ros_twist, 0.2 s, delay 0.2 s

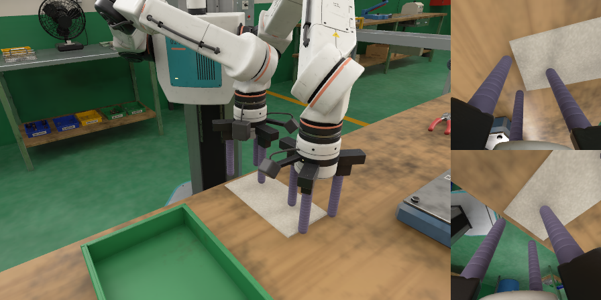R 563 247 842, 0 0 -100, 72 69 0, 70. L 692 372 840, -1 0 -100, -72 -70 1, 70. Camera 1143 314 1198, -87 -18 -46, -19 98 -3

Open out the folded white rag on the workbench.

right_twist: {linear: {x: 0.002, y: -0.001, z: -0.004}, angular: {x: 0.00, y: 0.00, z: 0.00}}
right_gripper: {position: 0.070}
left_twist: {linear: {x: -0.001, y: 0.000, z: 0.000}, angular: {x: 0.00, y: 0.00, z: 0.00}}
left_gripper: {position: 0.070}
